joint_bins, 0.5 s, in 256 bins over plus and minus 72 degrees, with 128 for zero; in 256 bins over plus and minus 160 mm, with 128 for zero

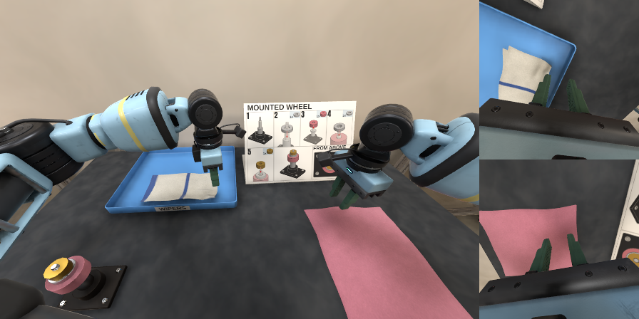R joints 115 41 -79 102 91 -99 -51, 508 -197 973, 0 1 -100, 92 38 0, 30. L joints 119 34 -83 97 93 -97 -4, 519 148 978, -1 -1 -100, -92 -38 1, 30. Torso joints 400. Base. Camera 200 15 1317, 77 14 -63, 18 -98 0

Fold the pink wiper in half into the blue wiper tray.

128 128 128 128 128 128 128 70 128 128 128 128 128 128 128 70 128 135 75 114
